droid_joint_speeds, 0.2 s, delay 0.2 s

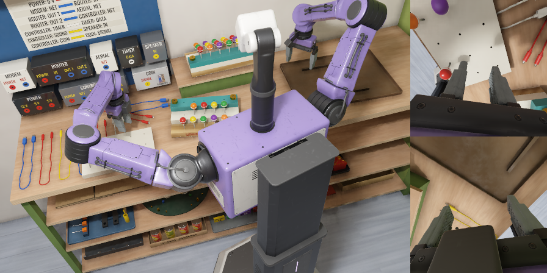R joints 170 34 -13 106 -15 -70 81, 441 -439 171, 0 1 -100, -90 -44 0, 94. L joints 123 53 52 94 81 94 48, 536 305 129, 1 -1 -100, 68 -73 1, 38. Torso joints 706. Base. Camera -591 426 1159, 64 -25 -73, -46 -89 -9

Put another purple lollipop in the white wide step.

[0.00, 0.01, -0.01, 0.00, 0.00, 0.00, -0.01, 0.00, -0.03, 0.11, -0.09, -0.26, -0.01, -0.01, -0.35, 0.59, 0.000, 0.000, 0.000, 0.00]
